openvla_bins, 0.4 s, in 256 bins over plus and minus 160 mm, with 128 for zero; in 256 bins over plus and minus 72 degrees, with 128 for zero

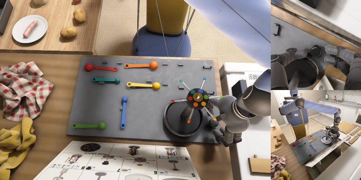R 283 118 663, -2 37 93, 32 88 -34, 45, tips 0 -34 159, 15 33 160, -15 33 160. Base. Camera 1555, -5 -38 -92

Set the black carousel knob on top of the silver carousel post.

129 131 136 128 128 128 76 128 128 128 128 128 128 128 128 128 128 128 128
